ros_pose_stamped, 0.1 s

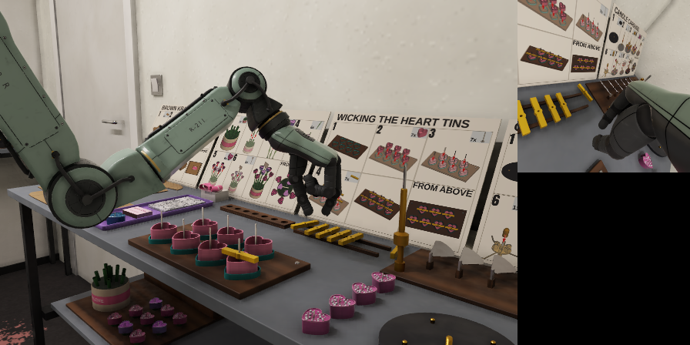R 634 -217 104, 3 -5 -100, 51 -86 6, 4, tips 20 39 149, 21 73 150, 8 52 90, -13 48 80. Base. Camera -26 -736 329, 68 71 -19, 72 -70 0
pose: {position: {x: 0.6339, y: -0.2174, z: 0.1038}, orientation: {x: 0.963, y: 0.267, z: 0.008, w: 0.030}}
gripper: {position: 0.0043}
thumb: {thumb_x: 0.0195, thumb_y: 0.0393, thumb_z: 0.1489}
index: {index_x: 0.0215, index_y: 0.0733, index_z: 0.1501}
middle: {middle_x: 0.0083, middle_y: 0.0521, middle_z: 0.0896}
ring: {ring_x: -0.0134, ring_y: 0.0484, ring_z: 0.0796}
base: {forward: 0.0000, left: 0.0000, turn_left: 0.000}

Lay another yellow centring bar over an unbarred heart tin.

pose: {position: {x: 0.6650, y: -0.2198, z: 0.0997}, orientation: {x: 0.981, y: 0.191, z: 0.005, w: 0.030}}
gripper: {position: 0.0039}
thumb: {thumb_x: 0.0199, thumb_y: 0.0401, thumb_z: 0.1488}
index: {index_x: 0.0214, index_y: 0.0733, index_z: 0.1501}
middle: {middle_x: 0.0083, middle_y: 0.0521, middle_z: 0.0897}
ring: {ring_x: -0.0130, ring_y: 0.0479, ring_z: 0.0796}
base: {forward: -0.0001, left: 0.0000, turn_left: 0.000}
